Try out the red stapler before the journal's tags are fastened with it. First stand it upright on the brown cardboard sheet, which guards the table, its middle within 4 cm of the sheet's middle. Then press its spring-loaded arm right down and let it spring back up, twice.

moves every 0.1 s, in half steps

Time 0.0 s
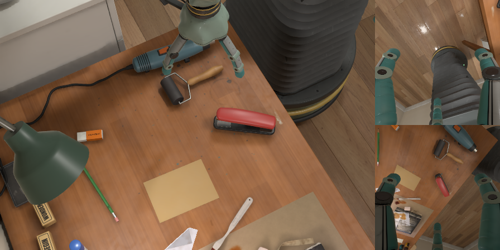C565 R503730399500600500590500544142t500418647i571541647m429541647e465671459 L612736430500600500410500456142t500582647i571459647m429459647e665680477

R501496504t500501500i499500500m501500500 L501498504
R509506502500494500500t500509500i492496500m508496500
R522520500502484502500t500512500i490494500m510494500
R540542495503472506500t500511500i491494500m509494500
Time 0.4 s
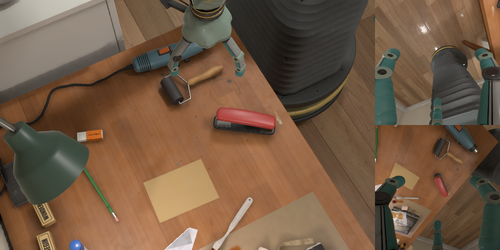C565 R505733398500600501587500549127t500429647i562536647m438536647e466671458 L612736431500600500410500456142t500582647i571459647m429459647e665680477

R555560492505460507500t500508499i491495499m509495499
R563576488505452507500t500506500i491495500m509495500
R565586490505450507500t500505500i491495500m509495500
R564594492503450507500t500506500i496498500m504498500
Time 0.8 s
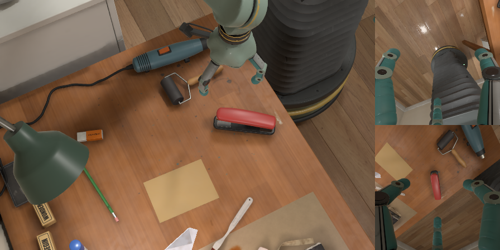C565 R516747396493600504570502572106t500437647i552530647m448530647e474672448 L612736430500600500410500456142t500582647i571459647m429459647e665680477

R558598493503450507500t500507500i496498500m504498500
R552602494501448508500t500508500i496498500m504498500
R544606494501448508500t500501500
R536602497500448508500t500501500e548540444
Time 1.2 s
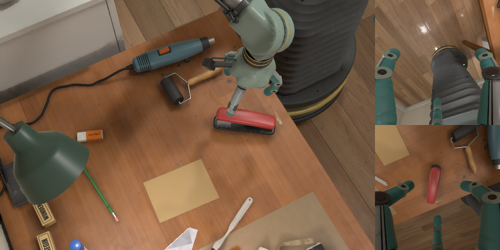C565 R525766394487599503543503590096t500443647i548528647m452528647e484676437 L612736430500600500410500456142t500582647i571459647m429459647e665679477

R528590499500450508500t500502500i499499500m501499500e544538451
R518572501500454508500t500499500e536532463
R513552502499462506500t500506500i490494499m510494499
R507532503499474504500t500502500i499500500m501500500
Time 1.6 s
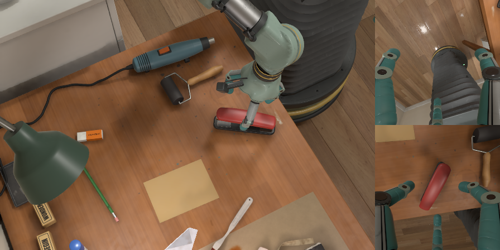C565 R528779394482598499517505598086t500446647i543525646m457525646e491681430 L612736430500600500410500456142t500582647i571459647m429459647e665680477

R503514504t500508500i492496500m508496500
R500502502t500499500i504502500m496502500
Ri504502500m496502500
hold
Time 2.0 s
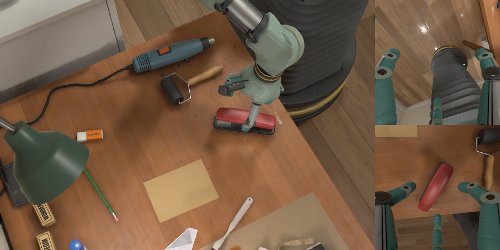C565 R528780394481598497514505599089t500447647i545526647m455526647e491682429 L612736430500600500410500456142t500582647i571459647m429459647e665680477

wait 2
R501496504
R501494506
R501492506
R501494504
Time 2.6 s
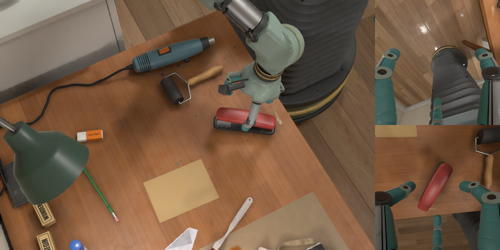C565 R528780394481598497514505599091t500446647i546527647m454527647e491682429 L612736430500600500410500456142t500582647i571459647m429459647e665680477

hold
hold
R500512502t500505500i496498500m504497500
R503528504
R503542504t500505500i496497500m504498500
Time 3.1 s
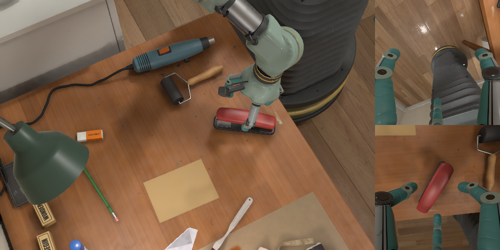C565 R528783394481598498514505599084t500450647i543525647m457525647e492683428 L612736430500600500410500456142t500582647i571459647m429459647e665680477

R502544502t500506499i492495499m508495499
R500538502t500501500i499499500m501499500
R500526502
R501512504m498502500
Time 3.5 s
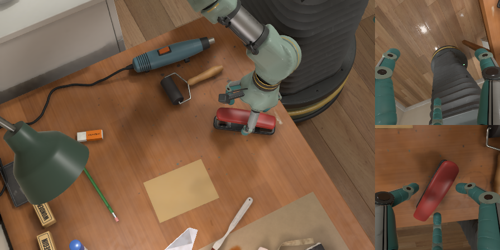C565 R528790394481598498514505599079t500452647i541524647m459523647e494687426 L612736430500600500410500456142t500582647i571459647m429459647e665680477

Rm499501500
hold
hold
Rt500504500i496498500m504498500
Rt500512500i490494500m510494500
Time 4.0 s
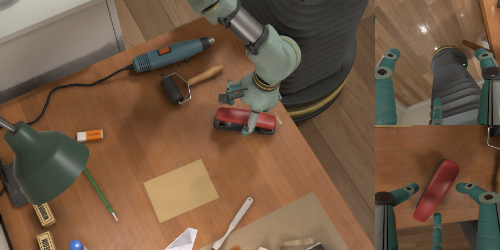C565 R528790394481598497514505599076t500454647i540523647m460523647e494687426 L612736430500600500410500456142t500582647i571459647m429459647e665680477

Rt500512500i490494500m510494500
Rt500512500i489494500m510494500
Rt500513500i489494500m511494500
Rt500503500i498499500m502499500
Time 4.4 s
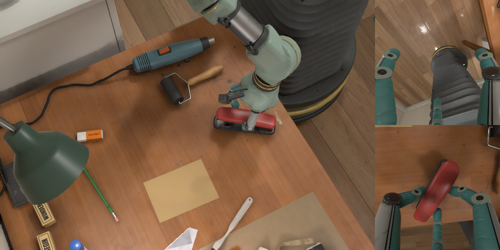C565 R528790394481598497514505599048t500468648i527516647m473516647e494687426 L612736430500600500410500456142t500582647i571459647m429459647e665680477

Rt500503498i497498498m503498498
R501498504t500508496i492494496m508494496
Rt500513495i487491494m513491494
hold
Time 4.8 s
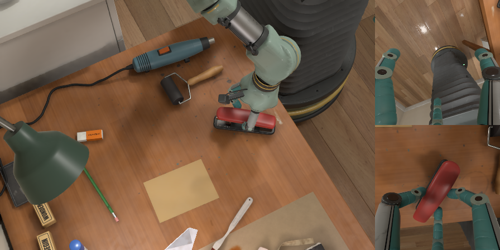C565 R528791394481598498514505599040t500468646i522515644m478515644e494687426 L612736430500600500410500456142t500582647i571459647m429459647e665680477

Rt500516495i490491496m509491496
Ri494491497m506491498
Ri495490498
Rt500515495m505490497
R500494502
R500478500i496489497m505489497
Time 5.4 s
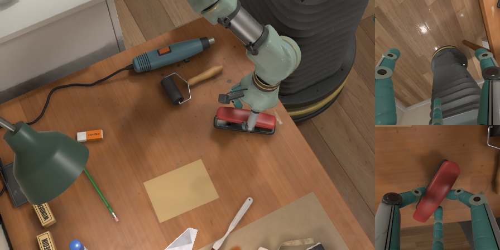C565 R528791394481598498514505599039t500468646i520515645m479514645e494687426 L612736430500600500410500456142t500582647i571459647m429459647e665680477

R495458495
R478440482498494500500
R458436463498486500500i496489497m504489497
R434450441500476500500
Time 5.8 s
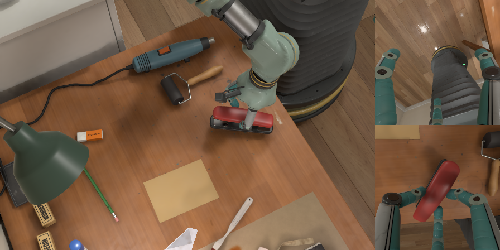C565 R525782391481598496511506599039t500468647i521514645m479514645e491683429 L612736430500600500410500456142t500582647i571459647m429459647e665680477

R417470424500470500500i497488497m503489497
R407486416500466500500e474524505
R404494412500466500500e481534497
R404496412500466500500i498489497m502489497e489536494
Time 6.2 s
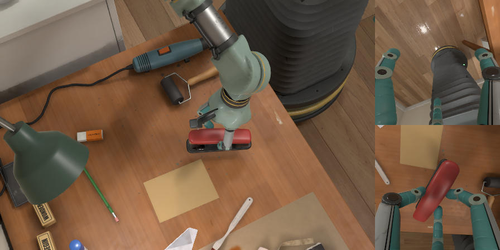C565 R509779376483598494491505600039t500467647i521513645m479514645e485686431 L612736430500600500410500456142t500582647i571459647m429459647e665679477

R406496414498464500500e499538486
R414502421498464500500e505544483
R424512433498466502500
R444524453498470502500
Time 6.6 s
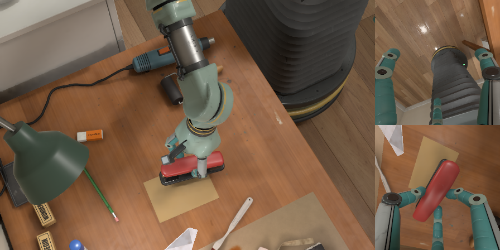C565 R494781360485598491471505595039t500467647i521513645m479513645e485693428 L612736430500600500410500456142t500582647i571459647m429459647e665679477

R467530474498476500500
R486522488
R496510499498494500500
hold
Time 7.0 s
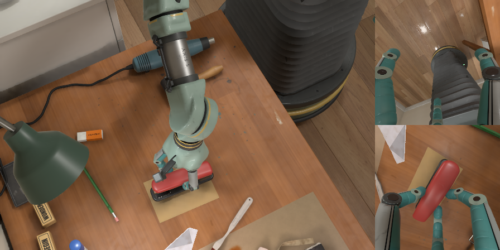C565 R489786356486598489461505592039t500467647i521513645m479513645e486698427 L612736430500600500410500456142t500582647i571459647m429459647e665679477

hold
R501492504498500500500
R501494504
R501494504
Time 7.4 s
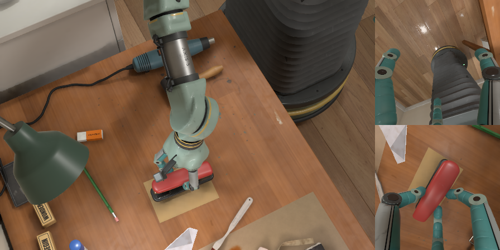C565 R489786356486598488460506592039t500467647i521513645m479513645e486697427 L612736430500600500410500456142t500582647i571459647m429459647e665679477

R501498504t500517494i499489497m501489497
R501508504
R503520504
R503520504e516514487
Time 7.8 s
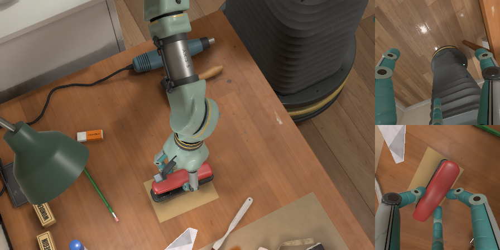C565 R489788356486598488460506592039t500467647i521513645m479513645e486699427 L612736430500600500410500456142t500582647i571459647m429459647e665679477

R501514504e518506488
hold
R501498504
hold
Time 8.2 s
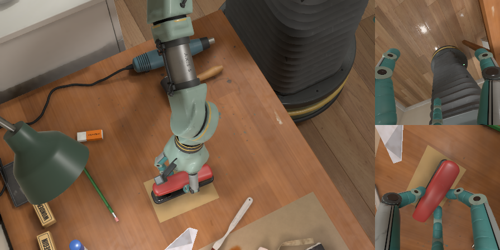C565 R489790356486598488460506592039t500467647i521513644m479513644e488699426 L612736430500600500410500456142t500582647i571459647m429459647e665679477

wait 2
Rt500513496i499492499m501492499
Rt500505499i500497500m500497500
Rt500499500i501500500m499500500
Rt500498500i502501500m498501500
Rt500497500i503501500m497501500
Rt500497500i504502500m496502500
Rt500491499i514507501m486507501
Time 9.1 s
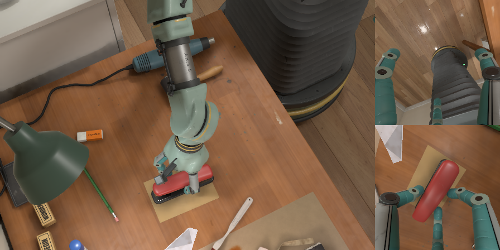C565 R489790356486598488460506592048t500462647i525516645m475515645e488699426 L612736430500600500410500456142t500582647i571459647m429459647e665679477

Rt500494499
Ri510505501m490505501
hold
Rm498501501
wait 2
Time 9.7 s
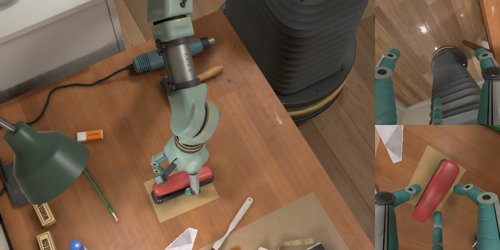C565 R489790356486598488460506592069t500457646i536522646m463522647e488699426 L612736430500600500410500456142t500582647i571459647m429459647e665679477

R501472504t500504500i496497500m504497500
R501448504
R500438502t500504501m504497500
R496446503t500504500i496498500m504497500
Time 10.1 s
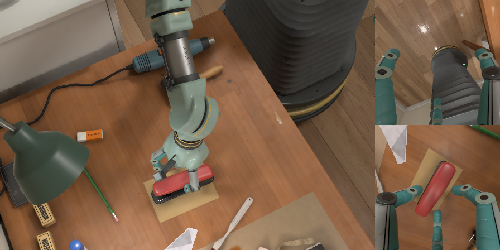C565 R489784356486598487460506592061t500461646i533519646m467519647e487695427 L612736430500600500410500456142t500582647i571459647m429459647e665679477

R494466499t500505500i496498500m504498500
R489482496498500498500t500505500m505498500
R487492494494500499500t500505500i497498500m505498500
R482496493491500498500t500505500i497498500m504497500
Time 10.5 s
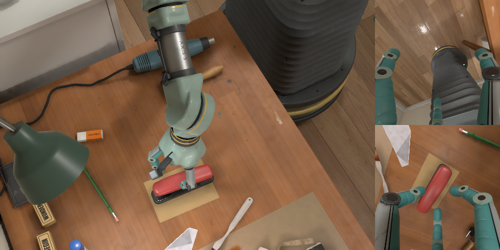C565 R487780355486598486460507592051t500467647i529517646m472517647e486694428 L612736430500600500410500456142t500582647i571459647m429459647e665679477

R480494492489500498500t500505500i497498501m504497500
R478494490489500498500t500505500i497498500m504497500
R477494488489498498500t500505500i496498500m504498500
R477496488491498498500t500505500i496497500m505498500
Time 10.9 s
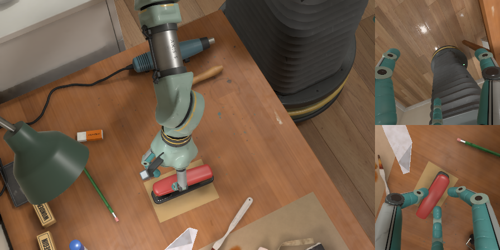C565 R483780352488597480460513591040t500473646i525515646m476513647e483695429 L612736430500600500410500456142t500582647i571459647m429459647e665679477

R478498490491500498500t500505500i496498500m505498500
R478500492489500498500t500505500i496498500m504497500
R482504493489500498500t500505500i496498500m504497500
R489506494489500498500t500505500i496498500m504497500
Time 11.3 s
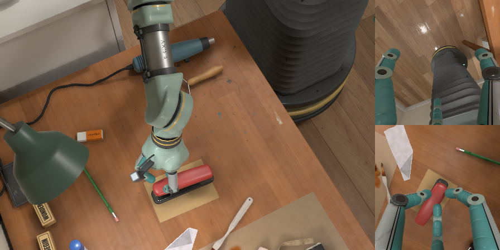C565 R480780350489596475460519590028t500479646i521512646m481510647e480697430 L612736430500600500410500456142t500582647i571459647m429459647e665679477

R494508499492500500500t500505500i496497500m505498500
R498508502494500499500t500505500i496497500m505498500
R501514504t500505500i496497500m505497500
R501522504t500505500i496498500m505497500
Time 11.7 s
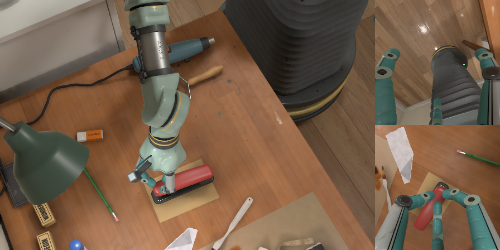C565 R479783349490595471460523589016t500486647i516509647m487508647e479698431 L612736430500600500410500456142t500582647i571459647m429459647e665679477

R501528504t500505500i496498500m505497500
R501528504t500505500i495498500m505497500
R501526504t500505500i495498500m504498500
R501522504t500505500i495497500m503498501
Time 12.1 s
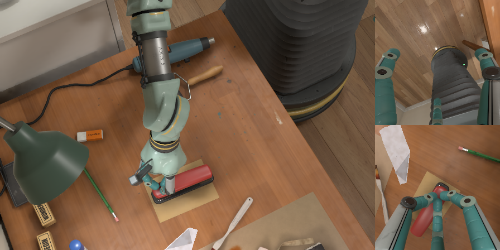C565 R479788349490595471460523589003t500491647i511507647m495504646e480701430 L612736431500600500410500456142t500582647i571459647m429459647e665679477

R500514502t500505500i495497500e513510492
R501506504i495497500e511506492
R499492504i494497499e507498495
R499478504t500510495i490494494m506495496 L500498500
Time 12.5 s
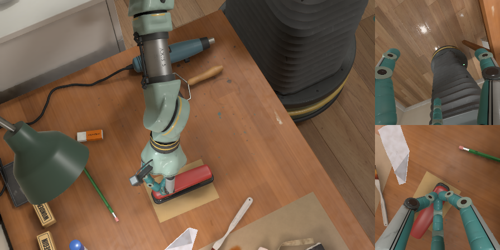C565 R479789349490595470460523589000t500492649i509505648m496503647e481701430 L612736431500600500410500456142t500582647i571459647m429459647e665680476

R501462504t500515491i483490488m514491490
R503454506t500521487i476486482m522486483
R501464506t500528480i469483472m530482472
Rt500527481
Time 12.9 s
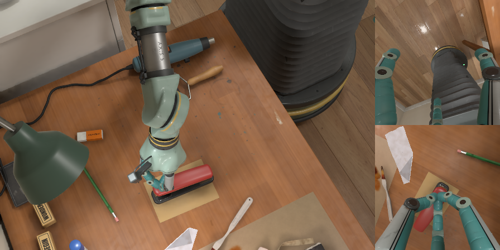C565 R479783349490595471460523589000t500494647i507503647m496504646e480697431 L612736430500600500410500456142t500582647i571459647m429459647e665679477

R501504504
R500520502i470483473m529481473
R501530504
R501528504
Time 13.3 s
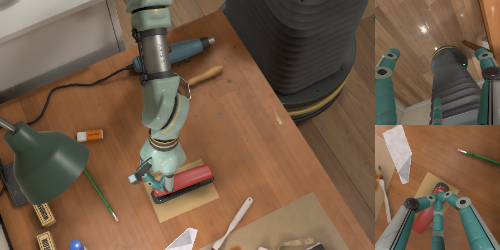C565 R478786349490595471460523589000t500495647i507503646m497504646e480699430 L612736430500600500410500456142t500582647i571459647m429459647e665679477

R503526506
R503520504
R503514506
R503504504
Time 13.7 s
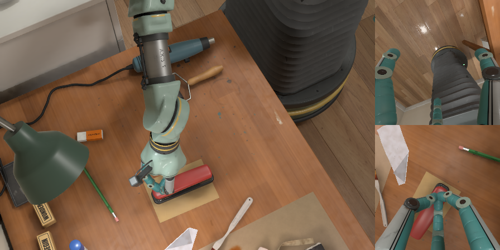C565 R478789349490595471460523589000t500494647i507502646m498503645e481701429 L612736431500600500410500456142t500582647i571459647m429459647e665679477

R501492504
R501476504
R503460504
R501454506
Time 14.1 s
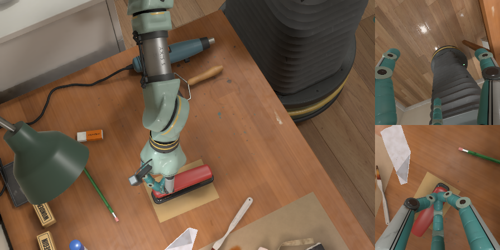C565 R479786349490595471460523589000t500494647i507502646m497504646e480699430 L612736430500600500410500456142t500582647i571459647m429459647e665680477

R501464506
hold
hold
hold
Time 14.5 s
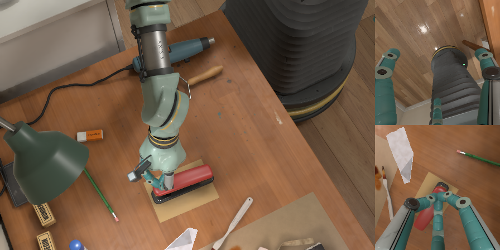C565 R479782349490595471460523589000t500494647i507502646m497504646e480697431 L612736430500600500410500456142t500582647i571459647m429459647e665679477

R503474506t500525482i470484474m528482474
R504452511t500507494i486494489m512491490
R508428523t500471503i522514503m476512504
R511420537t500443501i544527502m454525503
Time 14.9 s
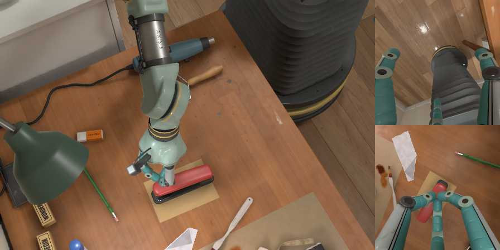C565 R479774351490595471460523589018t500479649i515508647m488507647e478692433 L612736430500600500410500456142t500582647i571459647m429459647e665679477

R517418548t500447501i549530501m448530502
R519426556t500468497i535521497m462522497e470456544
R518438554t500486497i517510497m481511496
R515452546t500494498
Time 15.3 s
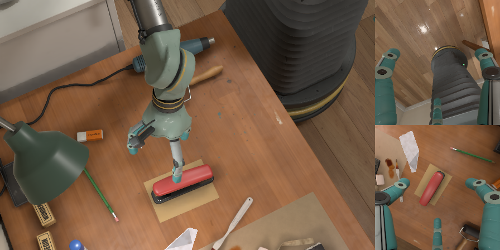C565 R482762359490595470460524589117t500434647i557533647m443533647e472684442 L612736431500600500410500456142t500582647i571459647m429459647e665679477

R509470529
R505484515
hold
hold
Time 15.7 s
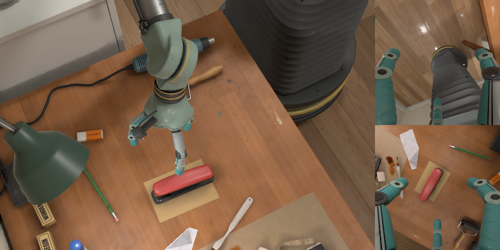C565 R483760362490595471460523589119t500432646i558534647m441534646e471681444 L612736430500600500410500456142t500582647i571459647m429459647e665679477

hold
hold
hold
hold
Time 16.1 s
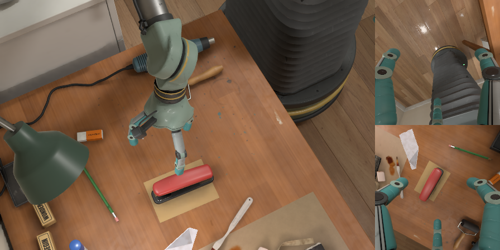C565 R483760362490595471460523589119t500432646i558534647m441534646e471681444 L612736430500600500410500456142t500582647i571459647m429459647e665679477

hold
hold
hold
hold
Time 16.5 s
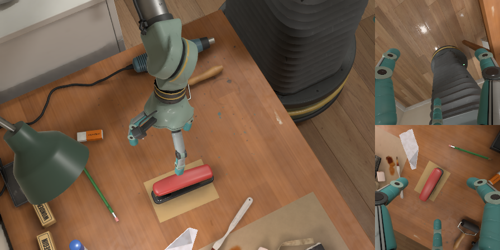C565 R483760362490595471460523589119t500432646i558534647m441534646e471681444 L612736430500600500410500456142t500582647i571459647m429459647e665679477

done
